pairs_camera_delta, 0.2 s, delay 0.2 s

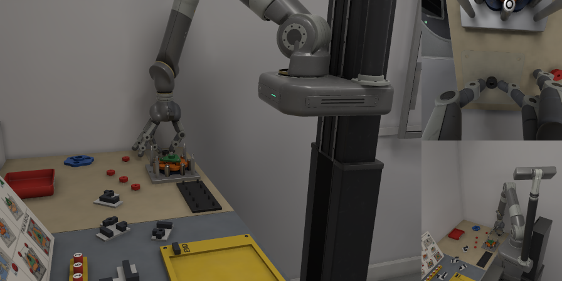R -165 25 1472, -1 96 28, -96 7 -28, 24, tips 0 -24 176, 30 95 176, 0 23 178, -30 108 170. Base. Camera 467, 2 -96 -28

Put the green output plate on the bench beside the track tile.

position x=+2 y=-55 z=-22 rotation rx=+0.1 ry=-1.7 rz=-0.4 grip=+24 thumb thumb_x=+0 thumb_y=-12 thumb_z=+0 index index_x=+0 index_y=+22 index_z=-13 middle middle_x=+0 middle_y=+12 middle_z=+0 ring ring_x=+0 ring_y=+11 ring_z=-8 | base forward=+0 left=+0 turn_left=+0.0
